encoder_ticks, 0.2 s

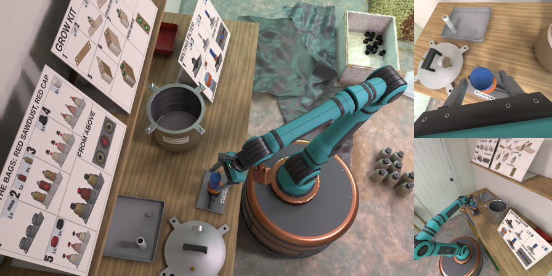R joints -57 -25 123 -10 45 -164, 340 385 149, 44 45 -78, 72 -70 0, 72. Base. Camera 136 876 1546, 20 -40 -89, -87 -49 2
1394,1760,3443,1932,2556,187,72,0,0,2048

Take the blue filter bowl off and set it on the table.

1394,1759,3443,1932,2557,187,32,0,0,2048
